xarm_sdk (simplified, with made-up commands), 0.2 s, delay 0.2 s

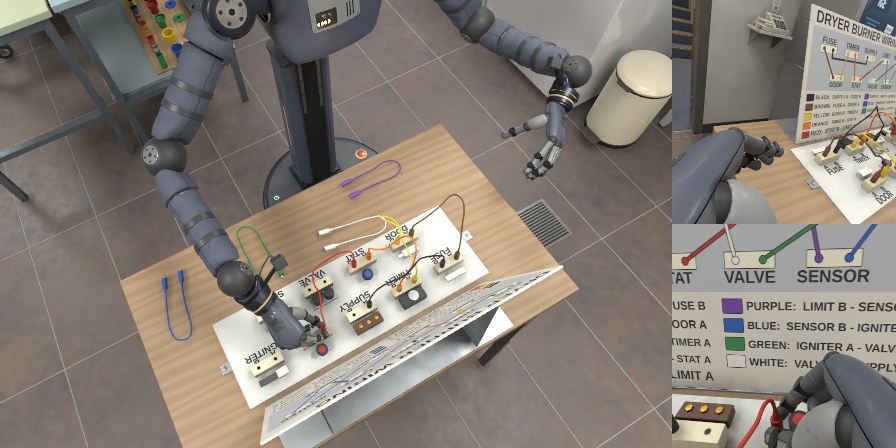R 641 -355 51, 22 61 -76, 97 -22 10, 0, tips 16 36 125, 16 57 125, 6 45 63, -10 43 56, -22 42 51. L 538 236 140, -15 -79 -59, -96 25 -9, 96, tips 15 12 123, 21 -106 124, 4 -106 125, -13 -107 122, -28 -104 102. Camera 941 -442 1131, -42 20 -89, 51 86 -4
right.set_servo_cartesian([641.3, -354.6, 51.2, 172.5, -39.5, 82.1])
right.set_gripper_position(1)
right.move_thumb(16.5, 35.8, 124.5)
right.move_index(16.4, 57.1, 125.4)
right.move_middle(6.3, 44.7, 63.2)
right.move_ring(-10.1, 43.0, 56.2)
right.move_little(-21.7, 41.8, 51.1)
left.set_servo_cartesian([537.9, 236.0, 140.0, -171.4, -53.4, -111.6])
left.set_gripper_position(850)
left.move_thumb(15.0, 12.0, 123.1)
left.move_index(21.1, -105.7, 124.2)
left.move_middle(4.0, -106.2, 125.3)
left.move_ring(-12.5, -106.9, 121.5)
left.move_little(-28.1, -104.4, 102.2)

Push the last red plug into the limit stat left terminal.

right.set_servo_cartesian([640.0, -354.6, 44.9, 172.8, -39.4, 82.0])
right.set_gripper_position(0)
right.move_thumb(17.1, 52.2, 118.7)
right.move_index(18.6, 42.4, 119.6)
right.move_middle(6.3, 44.7, 63.1)
right.move_ring(-10.3, 43.3, 56.0)
right.move_little(-21.0, 40.8, 51.8)
left.set_servo_cartesian([538.8, 235.9, 139.5, -171.5, -53.4, -111.5])
